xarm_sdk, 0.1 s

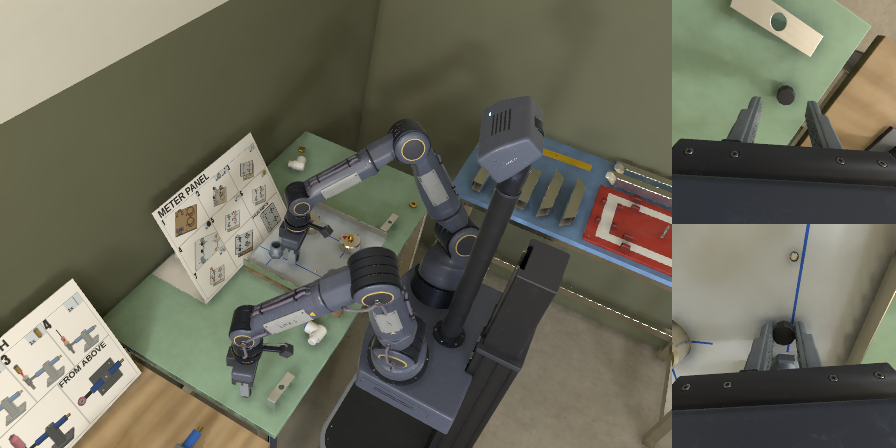R 444 44 75, 0 0 -100, -20 98 0, 23. L 333 428 63, 1 0 -100, -38 93 0, 48. Base. Camera -79 997 1296, 28 -65 -70, -87 -48 10
right.set_servo_cartesian([444.1, 43.9, 74.7, 179.9, 0.2, -168.3])
right.set_gripper_position(179)
left.set_servo_cartesian([333.3, 428.5, 62.8, -179.9, 0.3, -157.7])
left.set_gripper_position(370)
base.move(0.0, 0.0, 0.0)

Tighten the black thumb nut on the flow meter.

right.set_servo_cartesian([443.3, 43.5, 76.0, 180.0, 0.2, -197.4])
right.set_gripper_position(3)
left.set_servo_cartesian([333.2, 428.4, 62.8, -179.9, 0.3, -157.7])
